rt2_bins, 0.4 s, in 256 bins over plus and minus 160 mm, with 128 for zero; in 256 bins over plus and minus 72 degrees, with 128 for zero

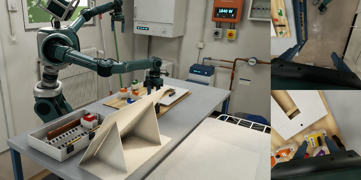R 602 -314 80, -1 0 -100, 49 -87 -1, 60. L 446 343 392, 0 0 -100, -57 82 0, 110. Base. Camera 249 -1694 624, 16 93 -34, 99 -16 4

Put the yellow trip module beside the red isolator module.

0 128 128 117 128 128 128 115 128 128 128 128 128 128 0 128 128 128
